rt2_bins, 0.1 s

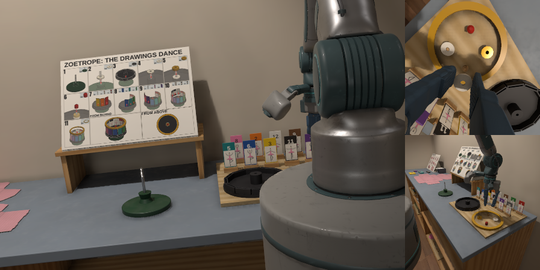R 566 -47 837, -2 2 -100, -59 81 3, 30. Base. Camera -696 223 1213, 97 4 -23, 1 -99 -11

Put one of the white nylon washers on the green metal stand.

0 127 134 129 128 128 128 183 128 128 128
